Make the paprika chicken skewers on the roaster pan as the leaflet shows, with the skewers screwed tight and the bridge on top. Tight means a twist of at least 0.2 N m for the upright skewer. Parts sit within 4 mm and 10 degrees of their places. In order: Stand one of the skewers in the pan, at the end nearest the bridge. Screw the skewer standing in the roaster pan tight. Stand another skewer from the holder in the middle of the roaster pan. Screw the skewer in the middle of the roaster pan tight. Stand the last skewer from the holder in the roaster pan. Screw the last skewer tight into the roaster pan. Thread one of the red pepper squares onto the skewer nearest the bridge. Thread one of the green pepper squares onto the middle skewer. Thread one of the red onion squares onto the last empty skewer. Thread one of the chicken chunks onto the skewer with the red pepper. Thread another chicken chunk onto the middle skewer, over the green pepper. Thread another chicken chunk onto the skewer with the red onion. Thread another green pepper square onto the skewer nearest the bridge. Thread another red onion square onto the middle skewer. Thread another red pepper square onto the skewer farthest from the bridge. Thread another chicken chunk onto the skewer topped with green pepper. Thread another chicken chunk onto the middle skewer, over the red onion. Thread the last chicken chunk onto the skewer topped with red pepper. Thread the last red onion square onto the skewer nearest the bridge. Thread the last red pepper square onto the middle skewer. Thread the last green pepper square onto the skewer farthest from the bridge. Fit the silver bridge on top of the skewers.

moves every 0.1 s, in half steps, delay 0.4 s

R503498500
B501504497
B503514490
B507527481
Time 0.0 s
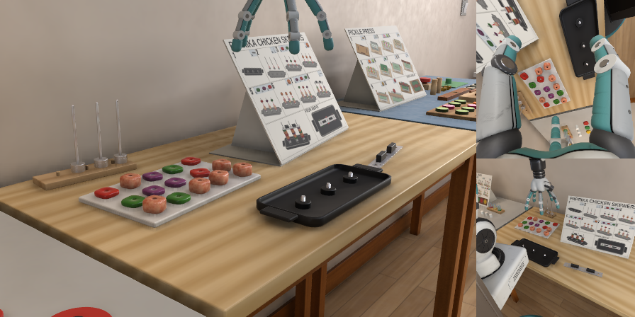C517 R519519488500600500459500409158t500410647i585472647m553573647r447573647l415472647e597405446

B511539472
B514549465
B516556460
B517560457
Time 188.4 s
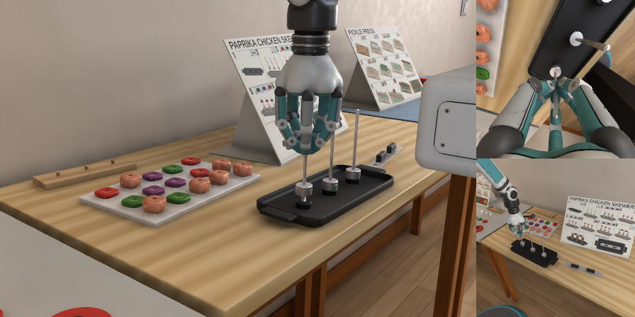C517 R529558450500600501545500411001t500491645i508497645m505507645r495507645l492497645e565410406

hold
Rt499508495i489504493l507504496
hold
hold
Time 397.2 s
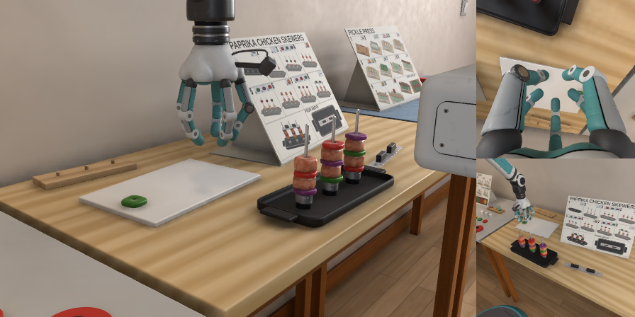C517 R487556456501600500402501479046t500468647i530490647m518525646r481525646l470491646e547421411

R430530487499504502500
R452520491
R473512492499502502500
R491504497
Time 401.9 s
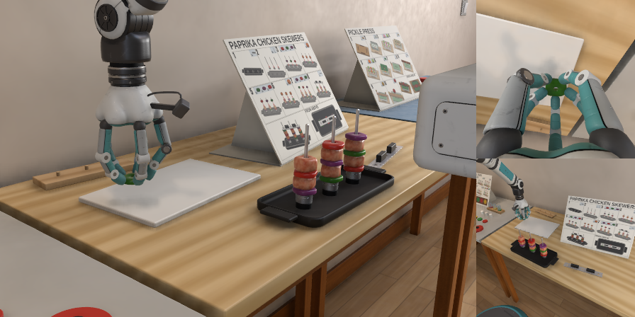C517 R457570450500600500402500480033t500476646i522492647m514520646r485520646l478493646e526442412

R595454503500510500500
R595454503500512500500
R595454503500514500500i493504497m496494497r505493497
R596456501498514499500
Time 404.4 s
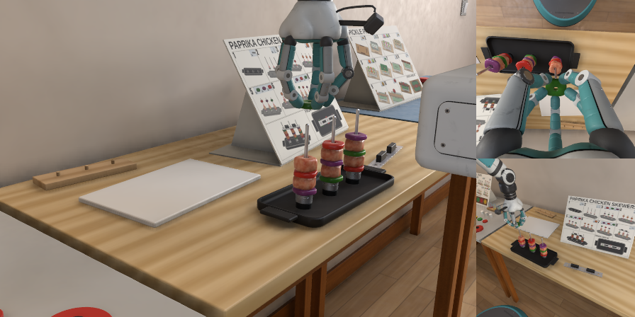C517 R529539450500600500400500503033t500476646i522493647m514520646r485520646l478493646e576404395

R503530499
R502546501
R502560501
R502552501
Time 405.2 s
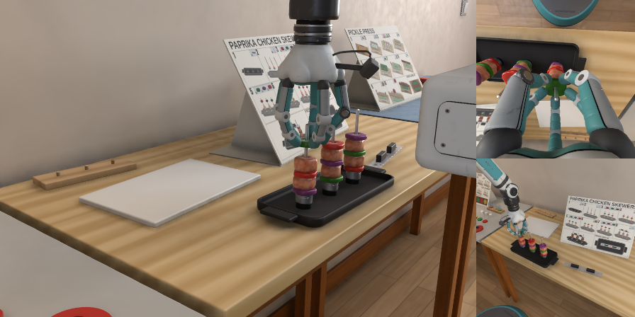C517 R529555450500600500400500503033t500476646i522493647m514520646r485520646l478493646e568409404

Rt500499500i501500500m501501500r500501500l499500500
Rt500499500i501500500r499500500
Rt500497500i503499500m502502500r498502500l497499500
Rt500495500i507498500m503504500r497504500l494498500
Rt500495500r498504500
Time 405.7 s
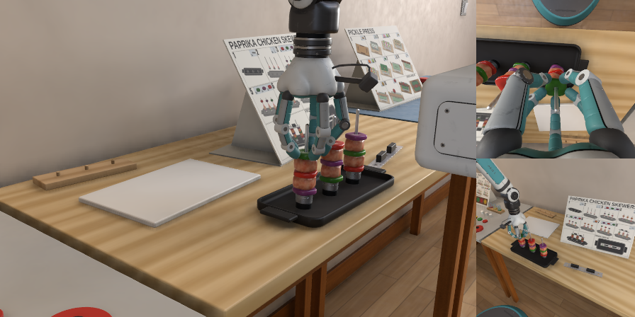C517 R529559450500600500400500503036t500475646i523492647m515521647r484521647l476492647e565411407

hold
hold
hold
hold
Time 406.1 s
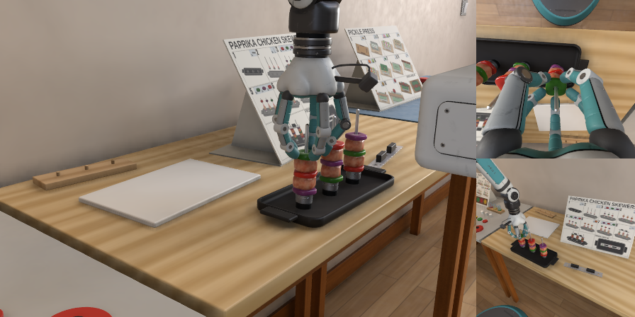C517 R529559450500600500400500503043t500471646i527491647m517524647r482524647l473491646e565411407

hold
R503484499
R503466499
R503440499
R503424499
R503434499
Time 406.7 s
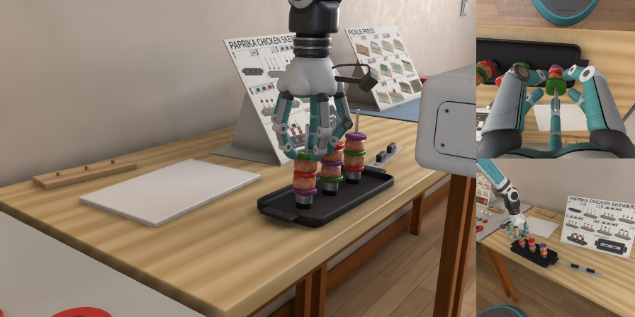C517 R529559450500600500400500503047t500469646i530490647m518525647r481525647l470490647e565411407

R502456501
R502478501
hold
hold
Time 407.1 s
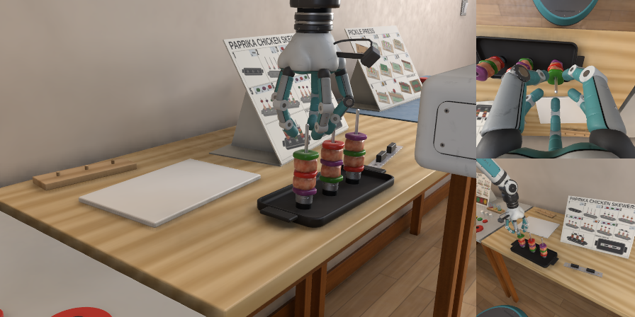C517 R529547450500600500400500503047t500469646i530490647m518525647r481525647l470490647e572406400

hold
Rt500497502i504499501m502502501r499502501l495498502
Rt500483505i519494505m510514504r490514504l483494504
Rt500465505i553483500m520527504r478530504l444482499
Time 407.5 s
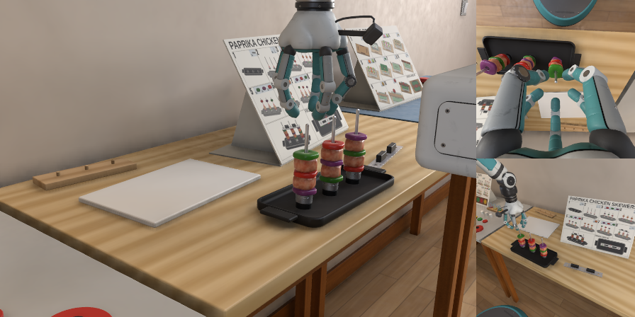C517 R529542450500600500400500503047t500469646i530490647m518525647r481525647l470490647e575405396

Rt500451500i573476485m529540501r473537501l435479491
Rt500458496i562480479m524533497r475535496l443482484
Rm517524495r484523495
Rt500488497i514496489l485495491
Ri506498494l490497493
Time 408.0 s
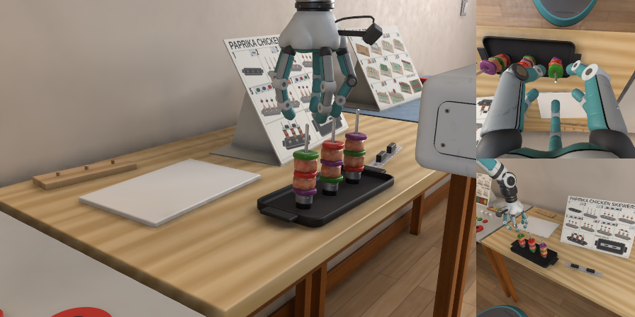C517 R529542450500600500400500503076t500453651i549484652m527537650r473537651l452484651e574405396

Rt500498499i504499496l492497494
R505500508500502500500t500509500m498498500r501498500l494498495
R516504521500504500500t500513500m496494500r504495500
R529508543500508500500t500512500m494492500r505492500
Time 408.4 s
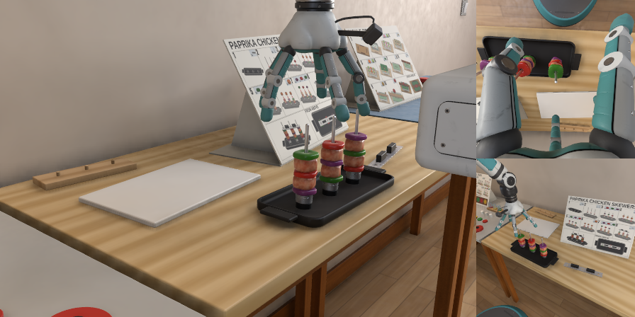C517 R529542450500600500400500503158t500411647i608465633m551571647r448571647l396466636e574405396

R545512568500512500500t500509499i504498496m494491499r506492499
R556516585500512500500t500506499m494492499r506492499
R560518591500514500500t500505499m494491499r506492499
R562518591503514499500t500504500m494491500r506492500
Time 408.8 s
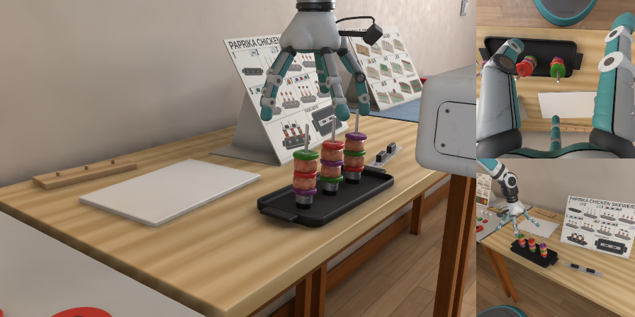C517 R530542452500600500400500504155t500417647i609465633m550570647r449570647l388464630e574405397

R565520590503514499500t500505500m494491500r506491500
R565522588503514499500t500506500m493491500r506491500
R566524587501512498500t500507500m493491500r507490500
R567526585500512500500t500508500m493490500r507490500
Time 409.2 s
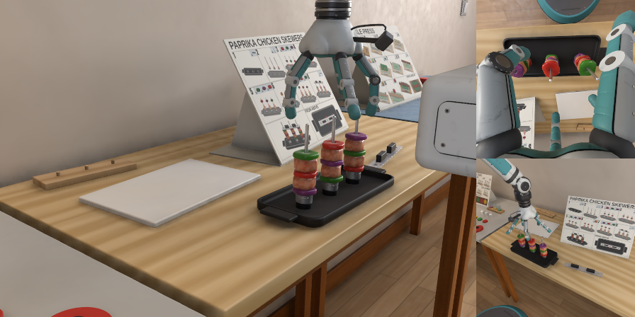C517 R541545469499600499401500513130t500427646i610464632m543559646r457560647l388464630e574408408

R567528583502514501500t500508500m493490500r507490500
R565530582503514499500t500508500m493490500r507490500
R565532584503514499500t500508500m493490500r507490500
R563536583503516499500t500508500m493491500r507490500
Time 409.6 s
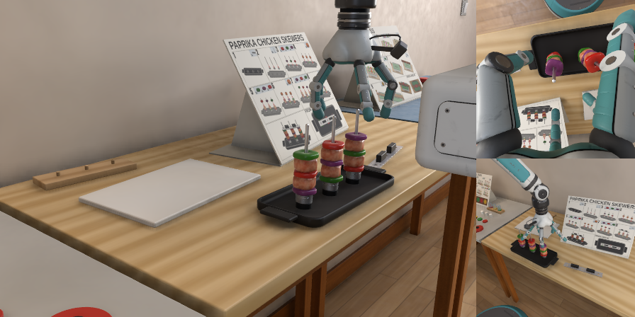C517 R554550488500600499403500523109t500434646i610464632m535548646r464550647l388464630e577415421

R561536583503516499500t500510500m493491500r507490500
R558536584503516499500t500511500m493491500r507490500
R558536584502518501500t500511500m493490500r507490500
R554534578500518500500t500511500m493490500r507490500
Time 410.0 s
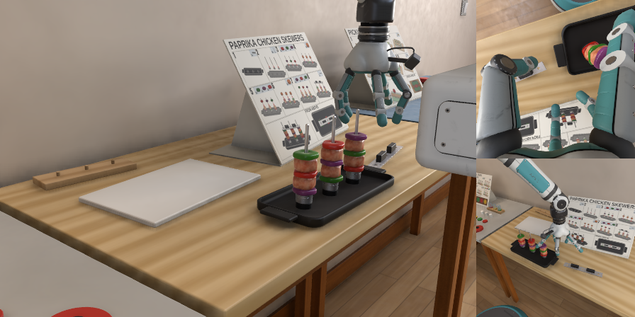C517 R568557506500600499406500533084t500444646i610464631m527537646r472538647l388464630e581424434

R547530569501516498500t500511500m493490500r507490500
R536522552503510499500t500511500m497496500r504496500
R522514534502506501500t500512500m497496500r504495500
R511506517502504501500t500512500m498497500
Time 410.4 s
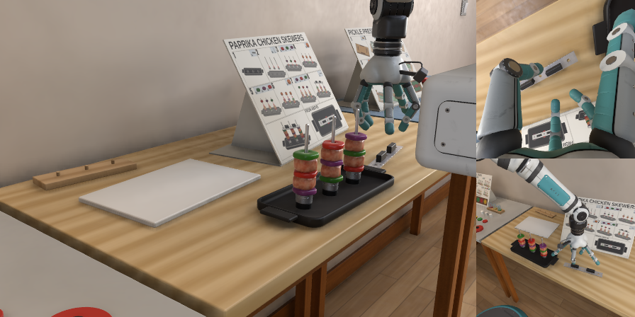C517 R581566525500600499410500545058t500456646i610464631m519527647r480527647l388464630e587437447

R505500504t500504500m499498499r501498499
Rt500503498i501500499m496495498r503495498l501500501
Rt500501500i502500498m499499500r501499500l500500499
Rt500504500
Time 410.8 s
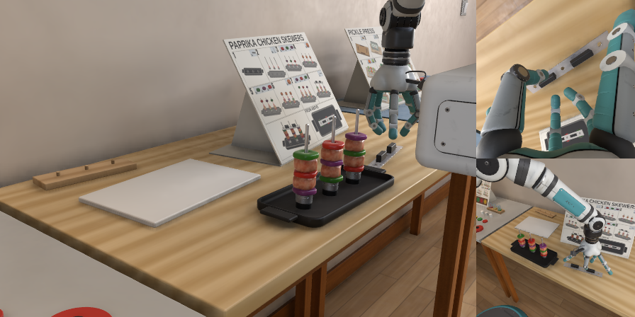C517 R589572537500600499415500552033t500472647i610464631m513519647r487518647l388464630e591449455

Rt500503501i503499497m501501501
Rt500499500r500500499
Rt500502500i503499497r500501500l498499498
Ri504499496
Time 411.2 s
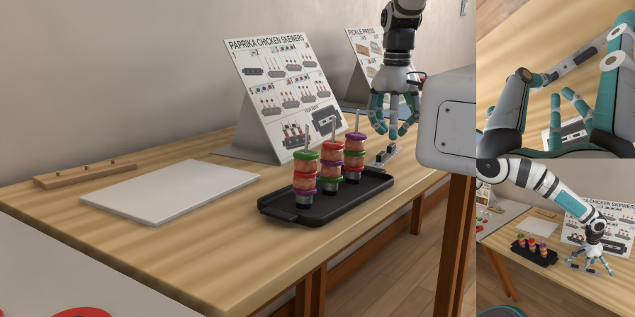C517 R590572538500600500415500553025t500476646i610464632m511515646r489515646l388464630e591449455

Rr500501500l498499498
Rl496499496
R499498497i503499497
R497498497
Rl498499498
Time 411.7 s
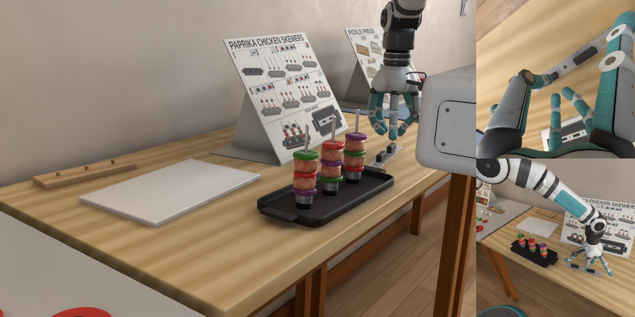C517 R590572538500600500415500553024t500479646i610464632m511516647r489516646l392465633e591449455

Ri504499496
R501496496
R501498496l496499496
R504508500
R506518500500498500500
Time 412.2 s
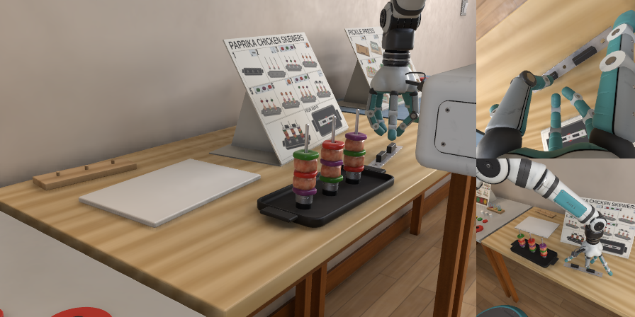C517 R589572538500600500415500553024t500480646i610464632m511516647r489517646l392465633e590449455

R507528498l498499498
R505532498
R501530498
R500522500503498499500
R499510497l496499496
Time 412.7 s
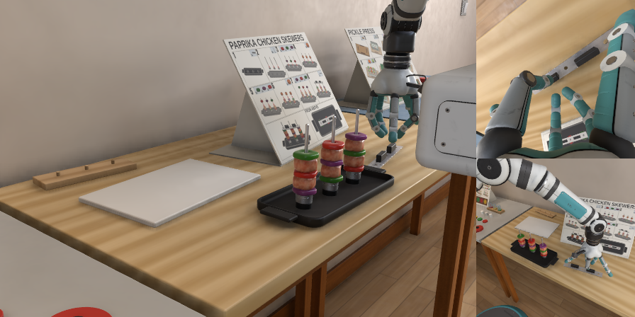C517 R590574538500600500415500552024t500480646i611464631m511516647r489517646l392465633e591451456

R500502496500500500500
hold
Rt500501500i502499498m499499500r500499500l495499495
Rt500504500m497496500r502496500
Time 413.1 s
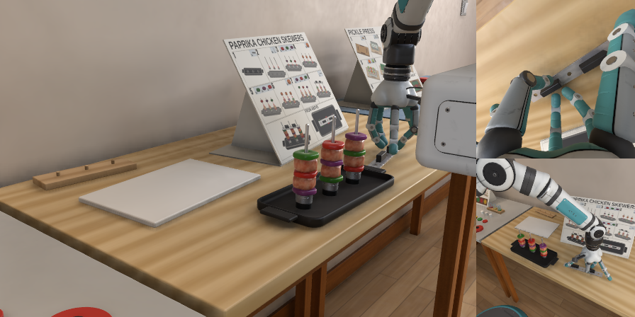C517 R591581538500600500414500551024t500480646i611464631m512516647r489517646l392465634e591455458

Rt500504500
Rt500504500m497496500r502496500
Rt500504500m497495500r503496500
Rt500504500m497495500r503496500
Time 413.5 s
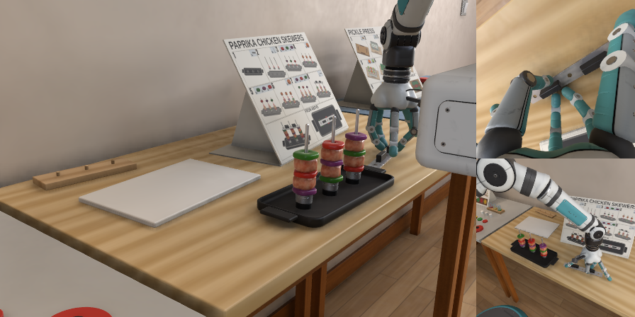C517 R591581538500600500414500552024t500480646i611464631m511516647r489516646l392465634e591455458

Rt500505500m499499499r503496500
Rt500504498m497495497r502497498l496498496
Rt500513492i498500501m492489492r507491493l498499498
Rt500521485i495501504m488482487r511484487l501500501
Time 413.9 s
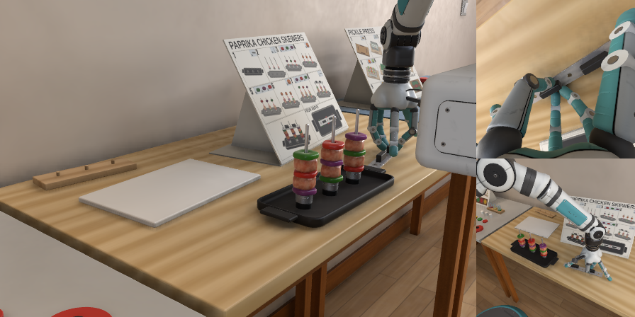C517 R591581538500600500414500552014t500485646i612464630m509512647r491512647l392465633e591455458

Rt500523483i493502506m487481485r512483486l505502504
Ri494502505m488481485r511483486l506502505
Ri496501503r511483487l506502504
Rt500522485i497501502l505502504
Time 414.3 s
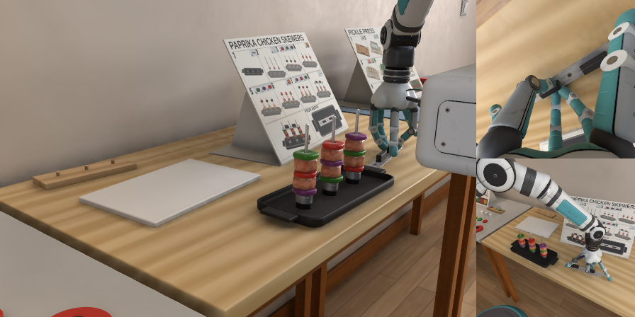C517 R591581538500600500414500552009t500487646i610464632m507510647r493511646l391465633e591455458

Rl504501503
Ri498501501l505502503
Ri497501502m489481486l501500501
Ri496502502
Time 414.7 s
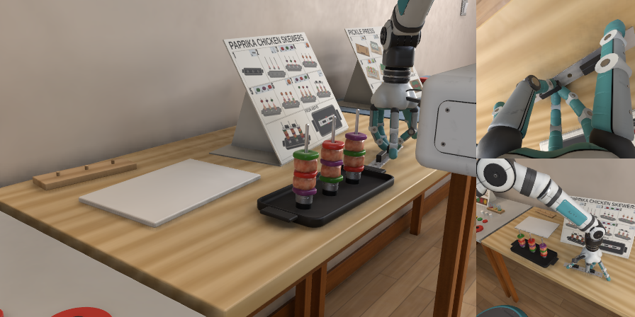C517 R591581538500600500414500552008t500488646i602467639m506510646r493510646l398467638e591455458

Ri496502503l502500501
Ri496501502l501500501
Ri496501502r510483488
R501494498i499500501l501501500
R501488498i498501501r510483487l499500500
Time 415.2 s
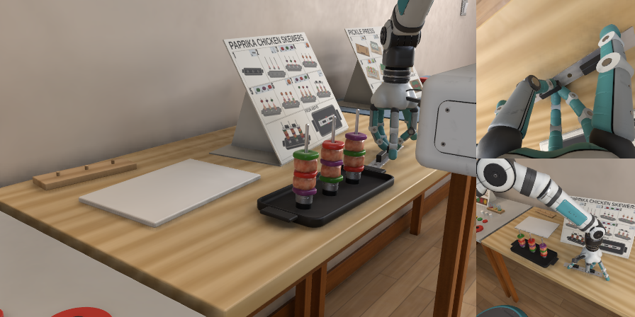C517 R591581538500600500414500552008t500488646i597469642m506510646r493510646l401468640e591455458

R501478496
R500462496i502499499m490480486l502501501
R499450497i500500499l502501501
R501454498
R501468496i501500499r509483488l503501501
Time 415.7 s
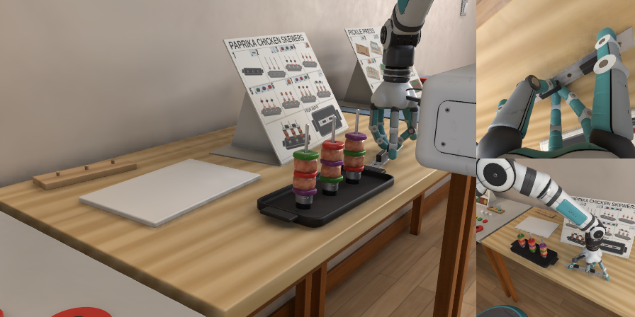C517 R591580538500600500414500552008t500488646i595469643m506510646r493510646l403469642e591455457

R501482498i498501501
Ri496501502l504501502
Ri496501502l504501502
hold
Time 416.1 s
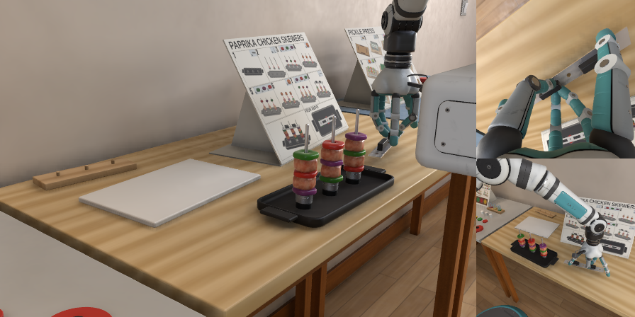C517 R591572538500600500414500552008t500488646i593470644m506510646r494510645l404469642e591449455

R498494495
R490488486500504500500
R478478473500512500500
R462464452500520500500
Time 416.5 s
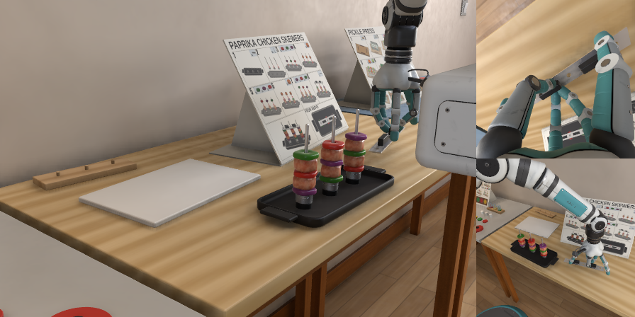C517 R591570538500600500414500552008t500488646i590471645m506510646r493510646l408470644e591448455

R448452434500528500500
R438444426500530500500
R439442424499530502500
R441440423499528502500
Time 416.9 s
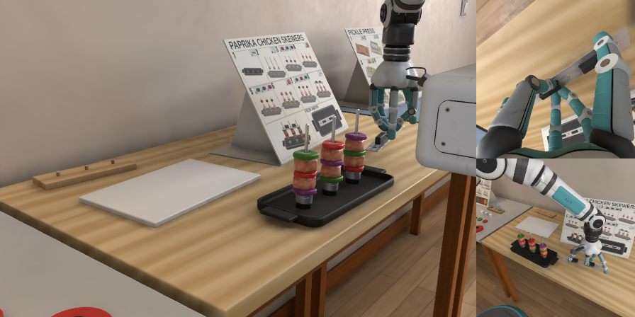C517 R587567534500600500418500557008t500488646i590471645m506510646r493510646l410471645e589442451

R442440421497526501500
R445438420497522501500
R446438420497518501500
R449442415t500523484i499500500m491480486r508482488l501500500
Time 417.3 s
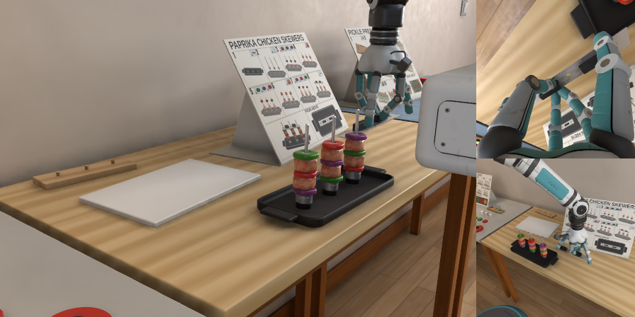C517 R574556519500600501432499573008t500488646i590471645m506510646r493510646l410471645e583427438

R450450411497498501500
R452460405497486501500
R453470403497476501500
R459482410497472501500
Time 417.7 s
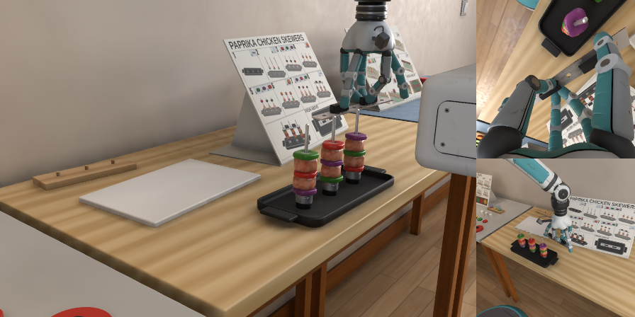C517 R564545504500600501443499582008t500488646i590471645m506510646r493510645l410471645e580418427

R465490423497472501500
R477494447497478501500
R487496467499486502500
R495498485
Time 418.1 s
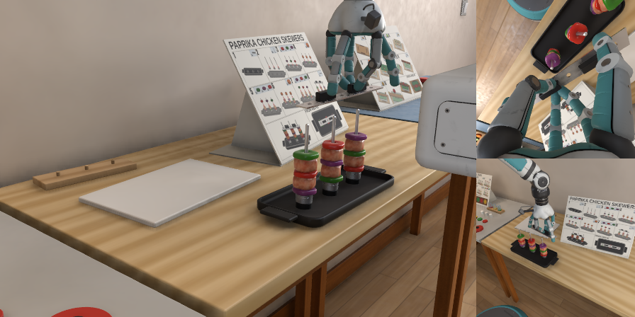C517 R553537485500600500436500577008t500488646i589471645m506510646r493510646l411471645e579409410

R500498496497498501500
Rm492479486r507482488
hold
hold
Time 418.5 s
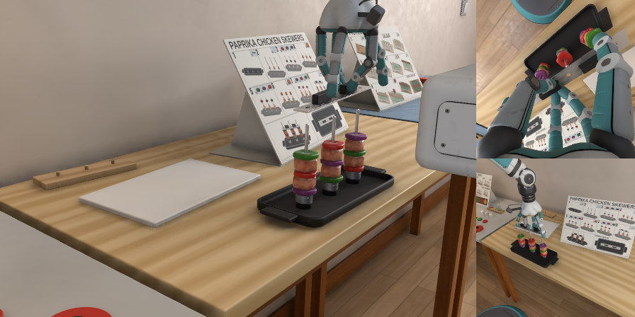C517 R547535472500600500425500566008t500488646i589471645m506510646r493510646l411471645e579406402

hold
hold
hold
hold
